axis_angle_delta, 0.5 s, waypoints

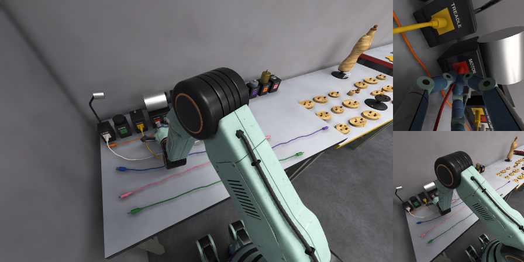R 605 160 48, 97 5 -24, 19 -76 63, 0, tips 0 -9 147, 1 0 143, -11 4 148. Base. Camera 50 182 593, 62 -24 -74, -37 -93 0

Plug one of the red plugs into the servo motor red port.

position: 1.0 0.3 -0.1; rotation: 0.04 -0.10 -0.99 0.2; gripper: 0.5; thumb: 0.0 0.4 -0.2; index: 2.0 1.1 0.9; middle: 1.4 -0.1 -0.7
base: 0.0 0.0 0.0
